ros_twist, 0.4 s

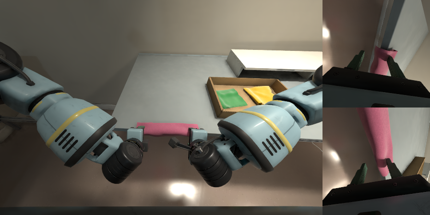R 436 -125 -3, 69 -4 -72, 72 -4 69, 56. L 442 83 -7, 69 -5 -72, 72 -4 69, 66. Base. Head 0 49. Camera 214 0 439, 66 0 -75, 0 -100 0

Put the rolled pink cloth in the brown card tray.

right_twist: {linear: {x: 0.031, y: -0.001, z: 0.010}, angular: {x: -0.02, y: -0.38, z: 0.00}}
right_gripper: {position: 0.042}
left_twist: {linear: {x: 0.039, y: -0.005, z: 0.019}, angular: {x: -0.03, y: -0.36, z: 0.00}}
left_gripper: {position: 0.042}
cmd_vel: {linear: {x: 0.000, y: 0.000}, angular: {z: 0.000}}
head: {pan: 0.00, tilt: 0.00}
